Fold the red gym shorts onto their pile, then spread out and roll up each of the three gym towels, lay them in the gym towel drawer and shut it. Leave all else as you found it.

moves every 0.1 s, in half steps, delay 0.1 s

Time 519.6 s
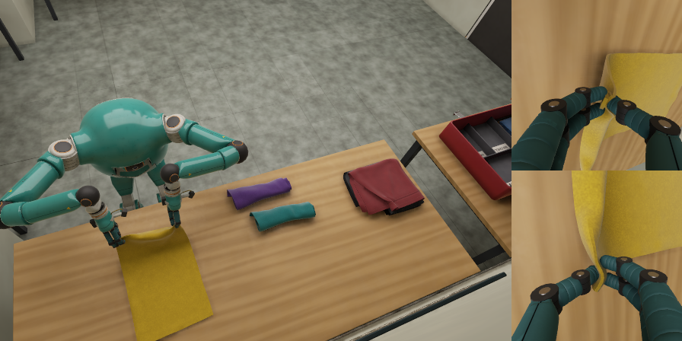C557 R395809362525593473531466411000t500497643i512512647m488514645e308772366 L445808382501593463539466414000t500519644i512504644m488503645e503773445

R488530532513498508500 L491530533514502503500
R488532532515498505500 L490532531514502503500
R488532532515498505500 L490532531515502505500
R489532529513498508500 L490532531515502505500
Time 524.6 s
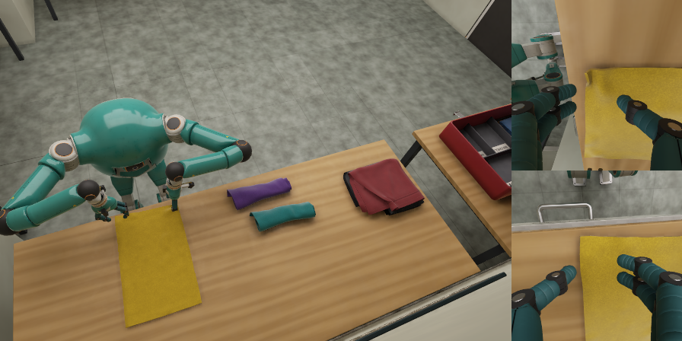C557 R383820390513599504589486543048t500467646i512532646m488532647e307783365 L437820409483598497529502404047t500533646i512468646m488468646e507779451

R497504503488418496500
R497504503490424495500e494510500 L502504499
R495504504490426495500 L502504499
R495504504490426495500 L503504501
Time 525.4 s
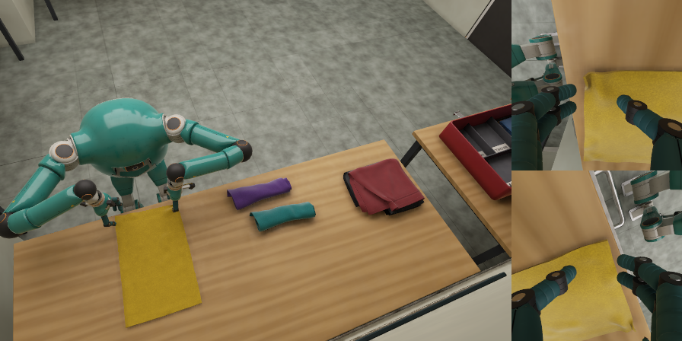C557 R381822392516599505494496600048t500467646i512532646m488532647e306790365 L437822409483598497529502404047t500533646i512468646m488468646e508780451

R500524500500484500500 L500524500
R500526500500486500500 L500524500e501506502
R499526498500486500500 L500526500e501502504
R500524500500486500500 L500524500e503510503
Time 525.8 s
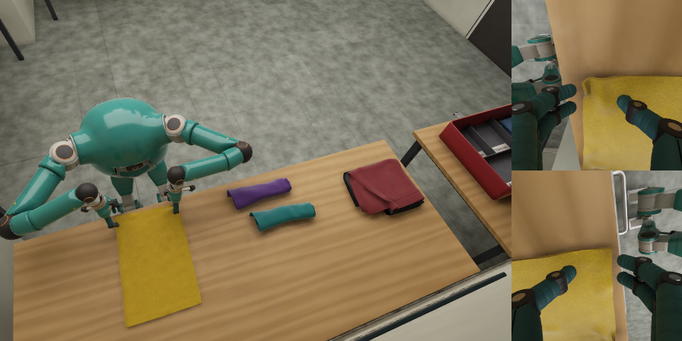C557 R381827393516599507477497597048t500467646i512532646m488532647e305794365 L437827409483598497529503404047t500533646i512468646m488468646e508782452

R500514500 L500514500e500506500
hold
hold
hold
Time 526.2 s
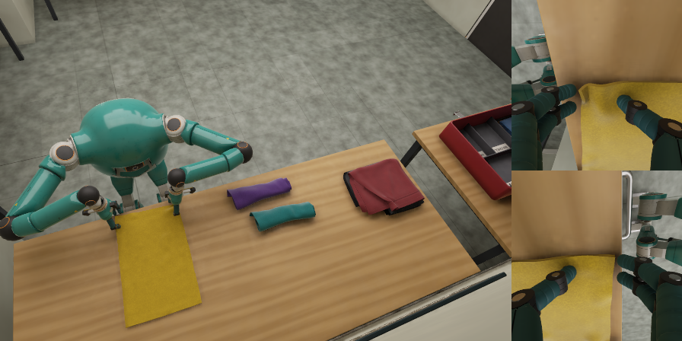C557 R381830393515599508471497596048t500467646i512532646m488532647e305796365 L437830409483598497529502404047t500533646i512468646m488468646e509783452

hold
R500502500 L500502500
R500504500 L500504500
R501506502 L500506500
L497506499
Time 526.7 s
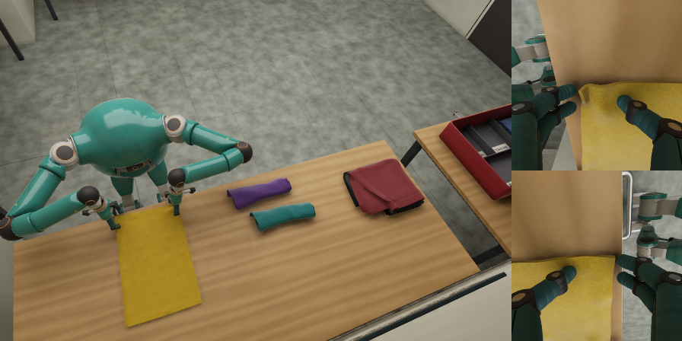C557 R381831393515599507471497596048t500467646i512532646m488532647e304796365 L437830409483598497529502404047t500533646i512468646m488468646e509783452

R502504499 L497504499
R502506499 L500504500
L500506500
R501506502
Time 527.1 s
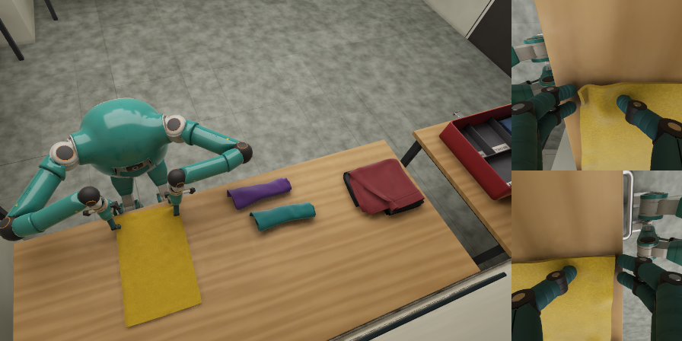C557 R381832393515599507471498596047t500467645i512532646m488532647e305797365 L437831409483598497529502404047t500532645i512468646m488468646e509784452

hold
hold
R500504500t500504500i500496500m500496500 Lt500496500i500504500m500504500
Rt500505500m500495500 Lt500495500m500505500
Ri500495500 Li500504500
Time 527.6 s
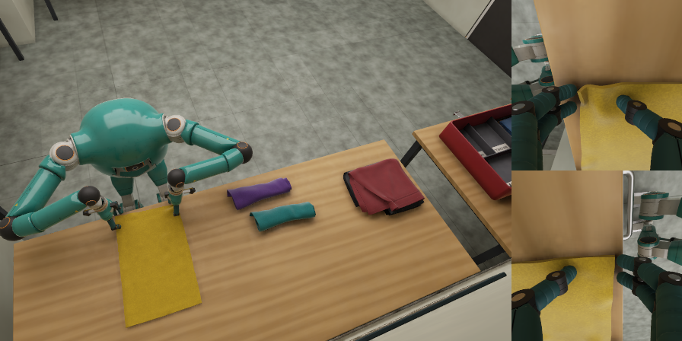C557 R381832393516599507471498596045t500468645i512530646m488531647e305797365 L437831409483598496529502404045t500532645i512470646m488469647e509784452

Rt500505500i500495500m500495500 Lt500495500i500504500m500505500
Rt500505500m500495500 L499502503t500495500i500504500m500505500
Ri500496500m500495500 Lt500495500i500504500m500505500
Rt500504500i500496500m500495500 L501504502t500495500i500504500m500505500
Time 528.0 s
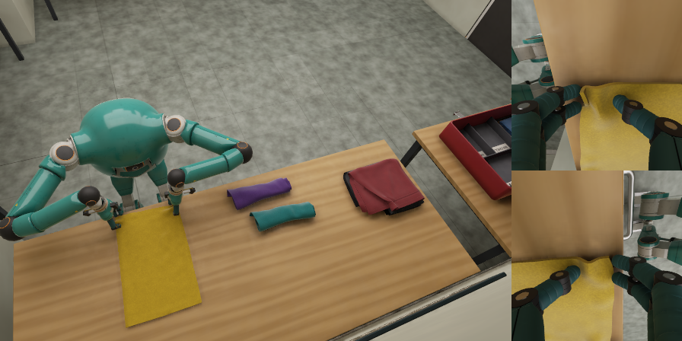C557 R381832393516599507471498596035t500472645i512525646m488525646e305797365 L437831409483598496529502404035t500527645i512475646m488475646e509784452

Rt500504500i500496500m500495500 Lt500495500i500504500m500505500
Rt500504500i500496500m500495500 L500504500t500495500i500504500m500505500
Rt500504500i500496500m500495500 Lt500495500i500504500m500505500
Rt500504500i500496500m500495500 Lt500495500i500504500m500505500
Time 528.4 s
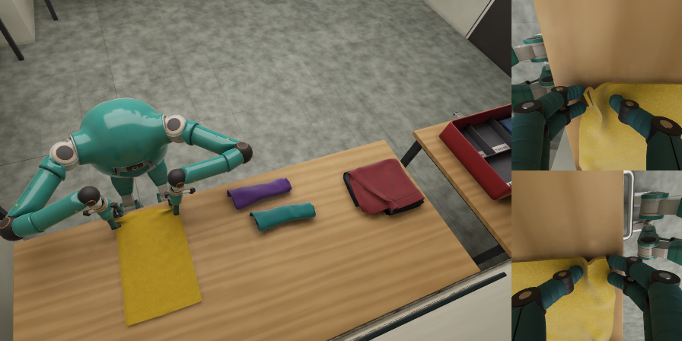C557 R381832393516599507471498596027t500476645i512521646m488519647e305797365 L437831408483598496529502404026t500523645i512479646m488481647e509784452

Rt500504500i500496500m500495500 Lt500495500i500504500m500505500
Rt500504500i500496500m500495500 Lt500495500i500504500m500505500
Rt500504500i500496500m500495500 Lt500495500i500504500m500505500
Rt500504500i500496500m500495500 Lt500495500i500504500m500505500
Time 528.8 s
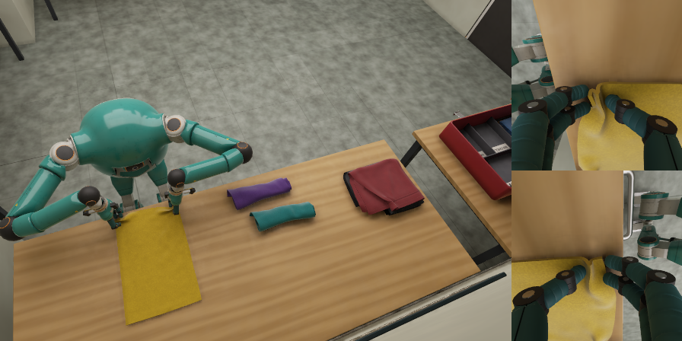C557 R381832393516599507471498596019t500479645i512517646m488514647e305797365 L437831408483598496529502404016t500518645i512483646m488486647e509784452

Rt500504500i500496500m500495500 Lt500495500i500504500m500505500
Rt500504500i500496500m500495500 Lt500495500i500504501m500505500
Rt500504500i500496500m500495500 Lt500495500i500504501m500506500
Rt500504500i500495500m500494500 Lt500499500i500505500m500506499
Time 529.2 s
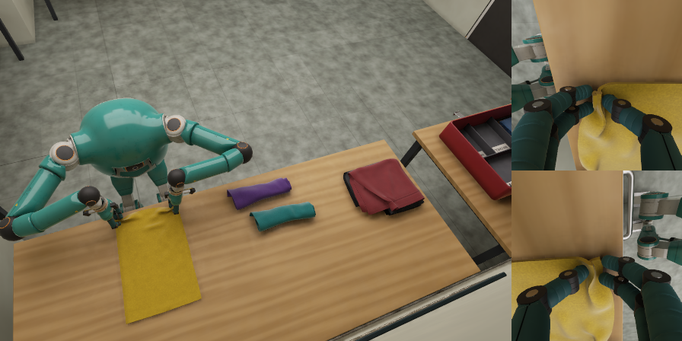C557 R381832393516599507471498596012t500482645i512514646m488509647e305797365 L437831408483598496529502404008t500514646i512487647m488490647e509784452

R500504500t500505500i500495500m500494500 Li500506499m500507499
Rt500505500i500495500m500494500 Lt500500499i500506499m500508499
R500504500t500500499i500494500 Li500506500
Rt500500499i500493499m500496499 Li500505500m500507499
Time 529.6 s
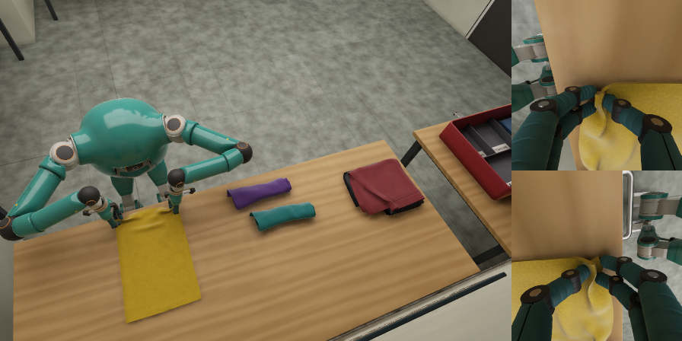C557 R381831393516599507471498596007t500484646i512512648m488504648e305797365 L437831409483598497529502404005t500515646i512493647m488494648e509784452

R500504500i500492499 L500504500t500499500i500506500m500503499
Ri500492499m500497499 Li500505499m500505498
Rt500501500i500492499 Lt500486495i500510495m500513494
R501504497i500491498 L502504499t500475488i500518490m500522489
Rt500508497i500493497m500493497 L502502499t500470483i500522487m500526485
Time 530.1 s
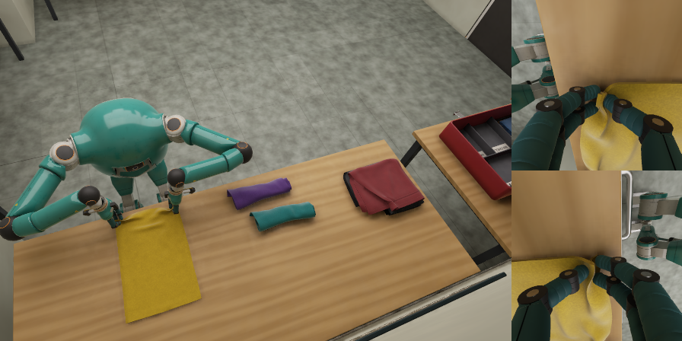C557 R381831393515599507471497596005t500482646i512506648m488502647e305797365 L437831409483598497529502404002t500515646i512496647m488496648e509784452

R499502498t500519492i500485492m500485492 L500502500
Rt500529485i500478487m500478487 L500504500
R500502500t500528485i500478487m500478487
Rt500526487i500480489m500480488
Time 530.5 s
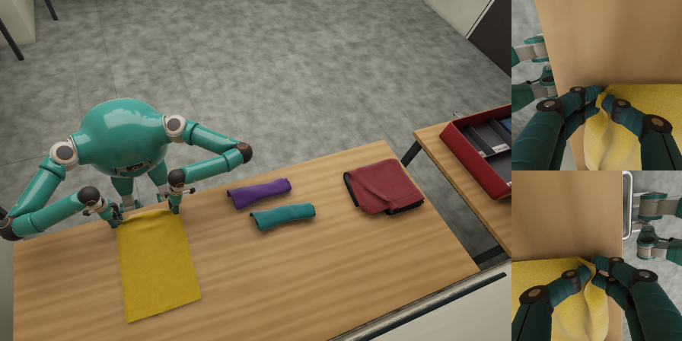C557 R381831393515599507471497596000t500485645i512503646m488500646e305797365 L437831409483598497529502404000t500514645i512497646m488497647e509784452

Rt500527485i500479488m500478487
hold
R500500500501500496500 L500500500499500504500
R499492498505500483500 L503492501495498517500
R496484495509502471500 L504484501491498529500
R494482496511502464500i500481488m500479487 L506480500489498534500t500475487i500518490m500522488
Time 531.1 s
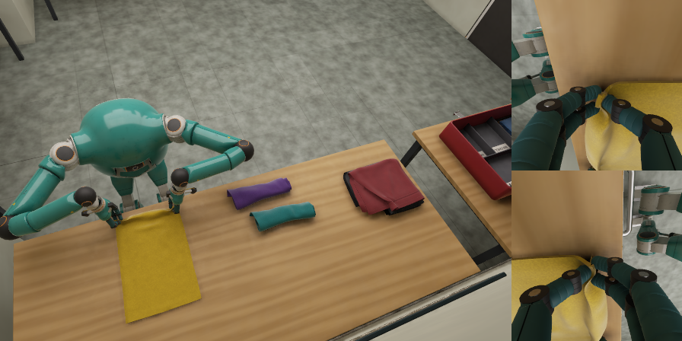C557 R381830392523597510471497596000t500485645i512502646m488499646e301797366 L437830409475597495530502405000t500514645i512497646m488497647e510784455

R496480495511502464500t500521490i500485492m500483491 L506480500489496534500t500481491i500514493m500518491
R497480497511502464500t500515494i500490495m500488494 L506480500489496534500t500487495i500509496m500513494
R497482497512504468500t500512495i500492496m500490495 L506482498491494533500
R497490497516510475500 L504490499499490532500t500486494
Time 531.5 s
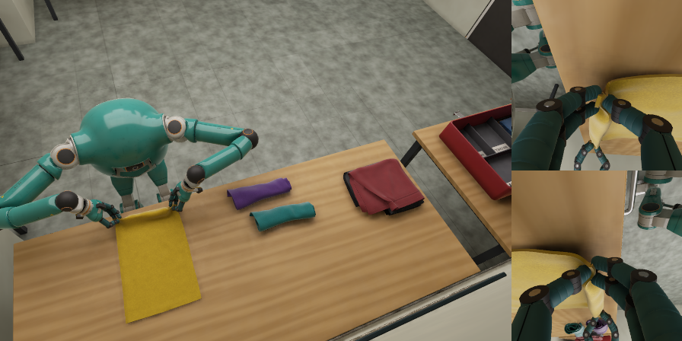C557 R381825392548586516472498596000t500485645i512502646m488500647e284798374 L438825409452586486532502405001t500514645i512497646m488496648e515784471

R499496496522516479500 L504496499506486530500m500514493
R500498494523516481500 L504498499510484528500
R500498494523516481500e462496535 L502498499510482528500
R499500496526516482500 L504500499510482528500
